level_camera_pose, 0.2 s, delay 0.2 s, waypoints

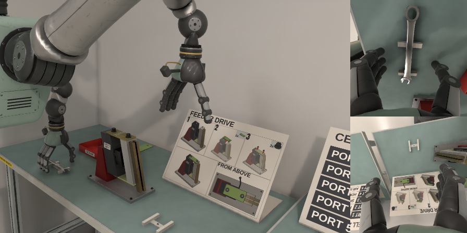R 45 232 856, 0 100 0, -71 0 70, 126, tips 0 -75 145, 23 74 147, 0 74 147, -23 74 147. L -446 574 1199, 0 100 0, 65 0 76, 103, tips 0 62 145, 23 -59 146, 0 -59 146, -23 -59 146. Base. Camera 598, 2 28 96, 100 -6 0
R511558464500600500429500570126t500500500i500500500m500500500r500500500 L389643550500600500565500576103t500500500i500500500m500500500r500500500 B500500500

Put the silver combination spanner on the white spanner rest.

L389643550500600499565501576077t500490500i500518500m500519500r500519500
